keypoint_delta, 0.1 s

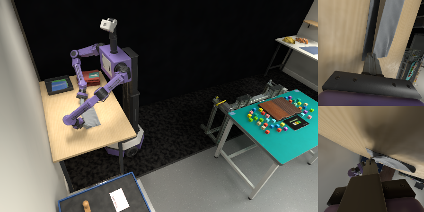R -631 1380 1545, 11 48 -87, 76 53 39, 2. L -523 1392 1293, 45 76 47, 69 -63 35, 2. Base. Camera 2219, 5 65 76, 100 -8 0

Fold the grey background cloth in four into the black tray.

R500500501503504502496499498 L500500500498503498504497501
